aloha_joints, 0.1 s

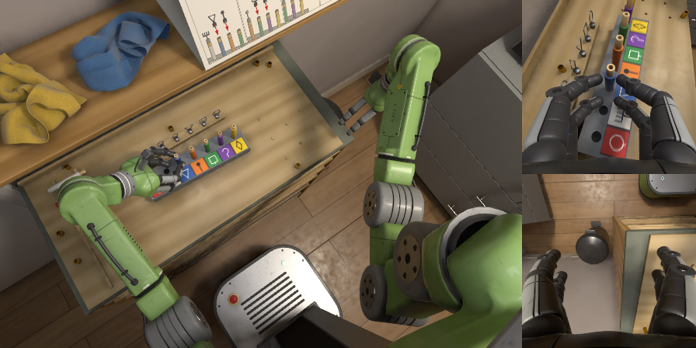R joints 42 -19 91 41 119 150 -13, 389 -471 75, 0 0 -100, 0 100 0, 126, tips 18 -74 147, 18 74 147, -18 74 147, -18 -74 147. L joints 4 -12 72 46 87 -119 56, 545 49 75, 13 -71 -69, -98 -18 0, 17, tips 18 17 146, 18 -17 146, -18 -16 147, -18 16 147. Torso joints 649. Base. Camera 251 58 894, 18 -21 -96, -56 -83 8
[0.071, -0.208, 1.265, 0.796, 1.517, -2.084, 0.983, 0.14, 0.018, 0.017, 0.146, 0.018, -0.017, 0.146, -0.018, -0.016, 0.147, -0.018, 0.016, 0.147, 0.726, -0.332, 1.595, 0.716, 2.069, 2.610, -0.228, 1.00, 0.018, -0.074, 0.147, 0.018, 0.074, 0.147, -0.018, 0.074, 0.147, -0.018, -0.074, 0.147, 0.649, 0.000, 0.000, 0.000]

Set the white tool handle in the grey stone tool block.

[0.093, -0.229, 1.294, 0.807, 1.527, -2.117, 0.988, 0.14, 0.019, 0.017, 0.146, 0.018, -0.017, 0.146, -0.018, -0.017, 0.147, -0.018, 0.017, 0.147, 0.726, -0.333, 1.595, 0.717, 2.069, 2.611, -0.228, 1.00, 0.018, -0.074, 0.147, 0.018, 0.074, 0.147, -0.018, 0.074, 0.147, -0.018, -0.074, 0.147, 0.649, 0.000, 0.000, 0.000]
